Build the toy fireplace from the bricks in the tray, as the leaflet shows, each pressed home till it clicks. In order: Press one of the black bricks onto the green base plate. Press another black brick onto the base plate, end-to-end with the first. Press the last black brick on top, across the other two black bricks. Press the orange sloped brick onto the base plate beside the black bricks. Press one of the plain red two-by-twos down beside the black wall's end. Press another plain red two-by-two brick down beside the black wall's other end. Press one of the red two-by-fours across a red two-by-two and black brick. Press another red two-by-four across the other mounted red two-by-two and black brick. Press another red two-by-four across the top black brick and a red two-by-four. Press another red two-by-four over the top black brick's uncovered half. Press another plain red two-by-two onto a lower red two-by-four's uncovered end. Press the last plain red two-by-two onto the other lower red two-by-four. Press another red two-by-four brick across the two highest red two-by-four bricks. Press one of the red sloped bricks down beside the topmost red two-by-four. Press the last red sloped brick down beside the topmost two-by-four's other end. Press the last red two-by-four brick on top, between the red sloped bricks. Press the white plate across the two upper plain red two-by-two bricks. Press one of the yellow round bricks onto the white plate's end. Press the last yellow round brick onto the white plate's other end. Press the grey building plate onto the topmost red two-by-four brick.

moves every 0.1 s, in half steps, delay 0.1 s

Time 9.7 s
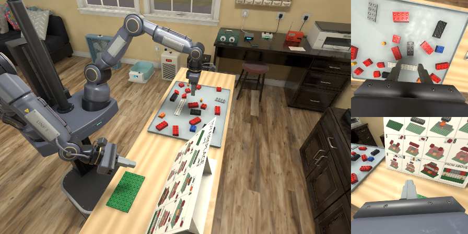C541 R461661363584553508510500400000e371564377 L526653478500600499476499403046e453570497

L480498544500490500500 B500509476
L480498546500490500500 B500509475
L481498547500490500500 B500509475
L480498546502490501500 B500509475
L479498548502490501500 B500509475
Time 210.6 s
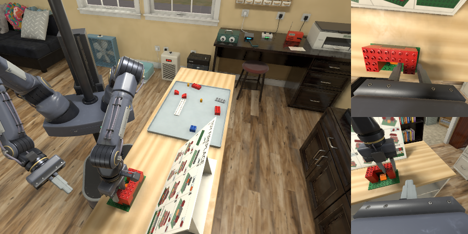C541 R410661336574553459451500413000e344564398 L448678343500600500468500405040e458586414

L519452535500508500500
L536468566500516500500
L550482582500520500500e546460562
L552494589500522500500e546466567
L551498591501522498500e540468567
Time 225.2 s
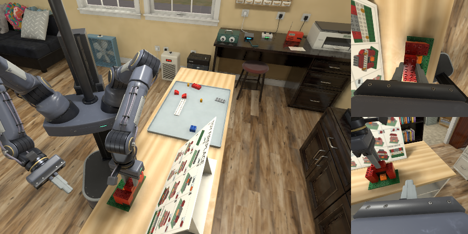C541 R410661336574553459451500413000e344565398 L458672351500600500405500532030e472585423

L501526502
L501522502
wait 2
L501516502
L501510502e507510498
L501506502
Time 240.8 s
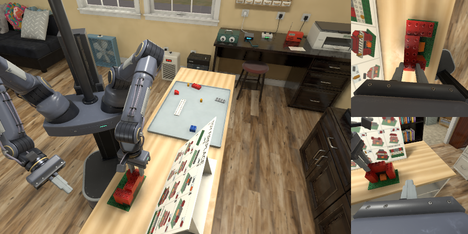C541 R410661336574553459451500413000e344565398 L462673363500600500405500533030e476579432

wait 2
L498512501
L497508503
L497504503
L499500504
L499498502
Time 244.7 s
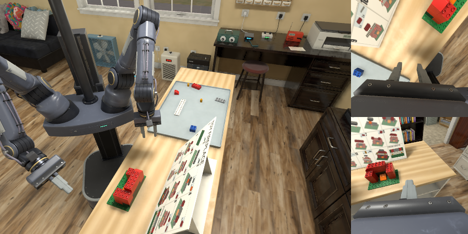C541 R410661336574553459452500413000e344565398 L472664409500600500402500482040e470557471

L521498603502468501500
L523500603502468501500
L526504600500470500500
L524506599500470500500
L523508601502468501500
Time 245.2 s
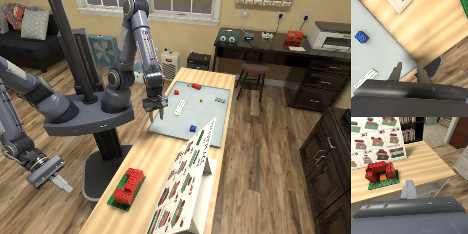C541 R410661336574553459452500413000e344565398 L478664436500600499412499453040e456551488

L522508599502468499500
L521508596501468498500
L524508599500468500500
L526510600502468501500
L527510602502468501500
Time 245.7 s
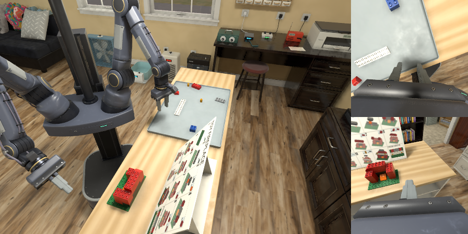C541 R410661336574553459452500413000e344565398 L484667463500600499430499429040e444549495

L528508601502470499500
L528508599501470498500
L526508598500468500500
L527506602502466501500
L527506602502468499500
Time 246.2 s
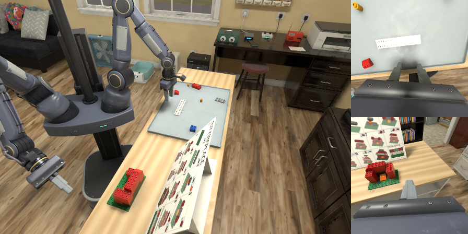C541 R410661336574553459452500413000e344565398 L492670489500600499454499411040e445548492

L528506601502468499500
L528506599500468500500
L526504598500468500500
L526506594502470501500
L519518573502476501500e567532500
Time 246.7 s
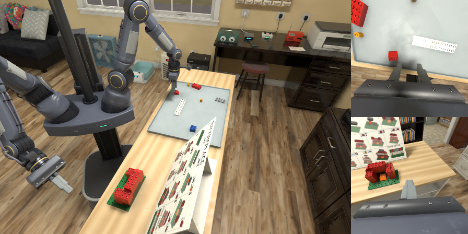C541 R410661336574553459451500413000e344565398 L500671516500600499483499401040e460552487

L510532549501484498500
L503536526501492498500
L500532506
L498518501
hold
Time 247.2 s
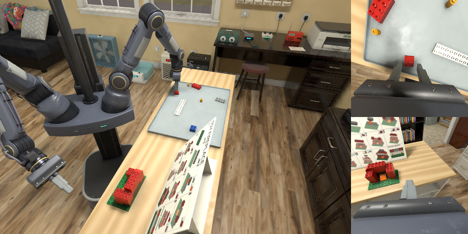C541 R410661336574553459451500413000e344565398 L503679528500600500496500400040e474560488

hold
hold
L499508502
L499518504500502500500
L499526504
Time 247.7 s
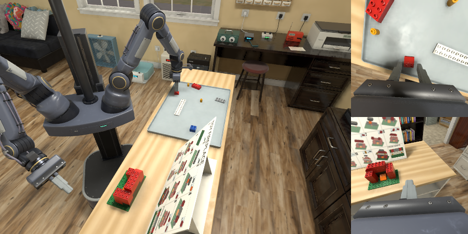C541 R410661336574553459451500413000e344565398 L503681528500600500496500400040e476560488

L499528504
L499522502
L498514501
L498506501
hold
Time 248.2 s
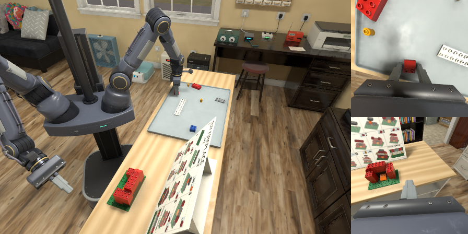C541 R410661336574553459451500413000e344565398 L503687528500600500495500400040e481564489

hold
hold
L498498501500500500460
hold
hold
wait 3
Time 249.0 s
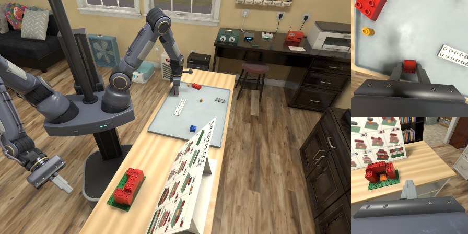C541 R410661336574553459451500413000e344565398 L503687528500600500495500400031e481565489

hold
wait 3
L497474503
L496448501
L491428487498504499500
L487426467498510499500
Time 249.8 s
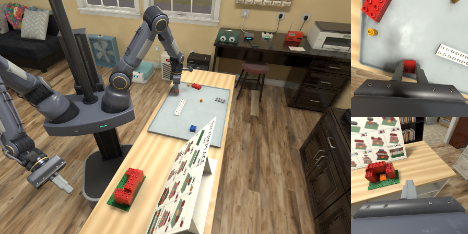C541 R410661336574553459451500413000e344565398 L503682528500600500495500400030e477561488

L481448438500518500500
L474478415500524500500
L472492406500528500500
L471490405500528500500
L471488405500528500500
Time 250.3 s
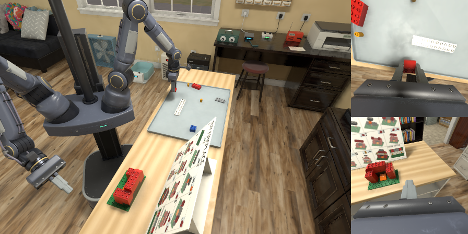C541 R410661336574553459451500413000e344565398 L498671510500600500477500403030e455550488

L472490406498528501500
L473492404498526501500
L472494406500526500500
L472494406500528500500
L472494406498528501500
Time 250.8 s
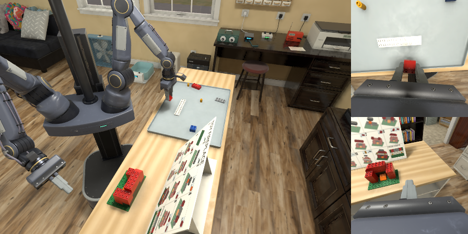C541 R410661336574553459451500413000e344565398 L491669484500600501453501412030e443548493

L474492406498526501500
L474490406498526499500
L472490401498528499500
L472490401498528501500
L471490403499528502500
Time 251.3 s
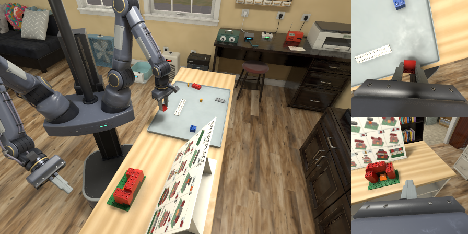C541 R410661336574553459451500413000e344565398 L484667458501600500432501427030e446549494

L472490408499526502500
L474490406498526501500
L476492403498528499500
L476494403500528500500
L473494404500526500500
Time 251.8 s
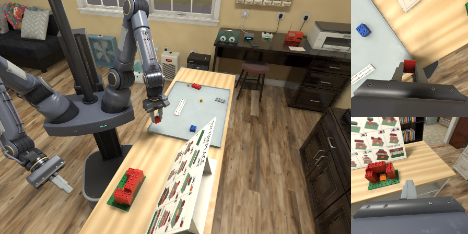C541 R410661336574553459451500413000e344565398 L477664431500600500415500447030e459552485

L473494404498526501500
L475496404498528501500
L475496404498528499500
L475494404500528500500e533532426
L472494406500528500500e527534425
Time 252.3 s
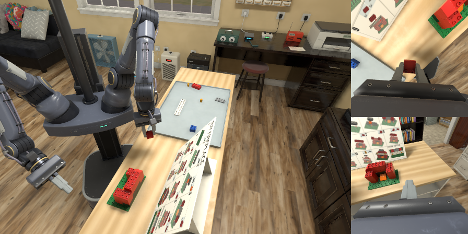C541 R410661336574553459451500413000e344565398 L470663404500600500404500471030e470558467

L474496408498526499500e519534426
L474494406498526499500
L474492402498528499500
L476492403498528499500
L475494404498526499500
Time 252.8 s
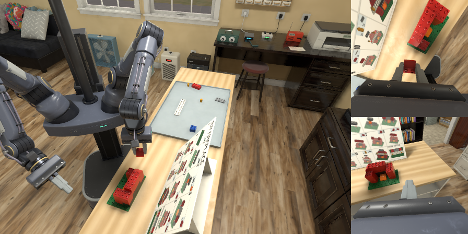C541 R410661336574553459451500413000e344564398 L463662377500600500400500497030e475568446

L473494404500528500500
L472494406500528500500
L473496404498526499500
L478500409498524499500
L485520435498518499500
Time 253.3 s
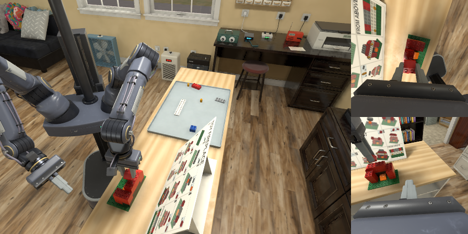C541 R410661336574553459451500413000e344564398 L456660350500600501403499523030e470581425

L491542462498512499500
L496544484
L499530498
L501514502
hold
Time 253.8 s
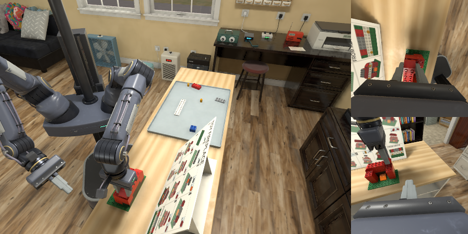C541 R410661336574553459451500413000e344564398 L454669340500600500405500532030e467590415

L499500502
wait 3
L501500504
L500504506500502500500
L501506504e507510498
L501506502
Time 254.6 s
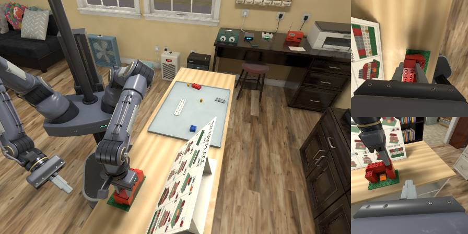C541 R410661336574553459451500413000e344564398 L455670340500600500405500532030e467590415

hold
L499500502
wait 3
L499500504
hold
L499502504
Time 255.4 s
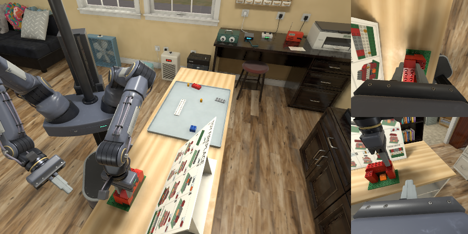C541 R410661336574553459451500413000e344564398 L455672341500600500405500533030e468591415

L499504504
L499504502
L499504502
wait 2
L499508504
L499510504
L499514502
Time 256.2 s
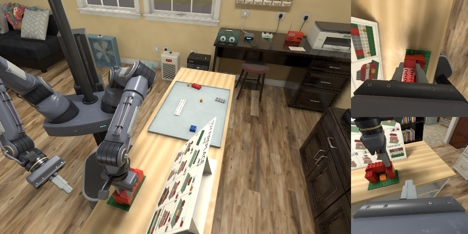C541 R410661336574553459451500413000e344564398 L455672341500600500405500533030e468592415

L499516502
L499514502
L499516504
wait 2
L499512502
L499508502
L499504504
L499500504
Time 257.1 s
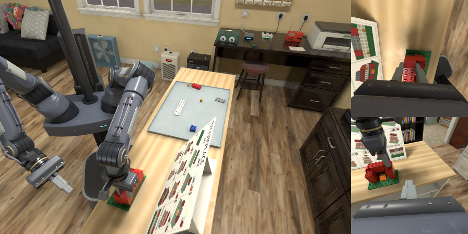C541 R410661336574553459451500413000e344565398 L455673341500600500405500533030e468592415

L499498504
L499496502
L499494502
hold
hold
hold
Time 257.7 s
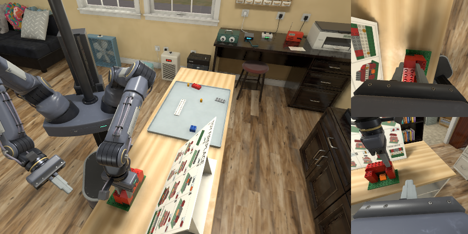C541 R410661336574553459451500413000e344564398 L455672341500600500405500533030e468592415

L499500504
L499504504
L499502502
hold
hold
L499500502500500500514
L499500502500500500509
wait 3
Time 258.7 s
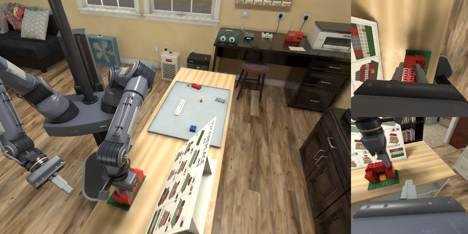C541 R410661336574553459451500413000e344564398 L454673341500600500405500533030e468592415

hold
hold
hold
L497474503
L500452508
L512454537500494500500
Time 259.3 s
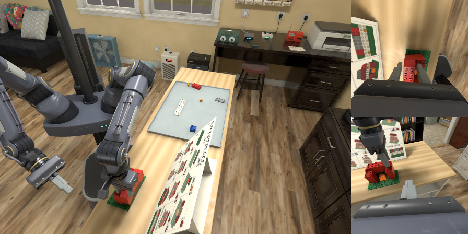C541 R410661336574553459451500413000e344564398 L454669341500600500405500533039e468591415

L525472568500488500500
L536484586500484500500
L536494593500484500500
L536500595500484500500e531460575
L535498597500484500500
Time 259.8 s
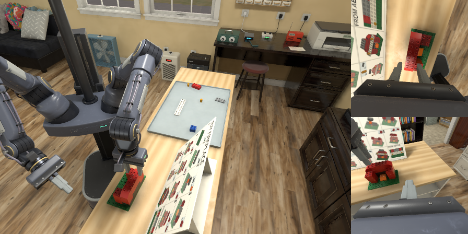C541 R410661336574553459452500413000e344564398 L462664361500600499402500521039e474578431

L537498597502484501500
L538498595502484501500
L538498593500484500500
L538496593500484500500
L538496593502484501500
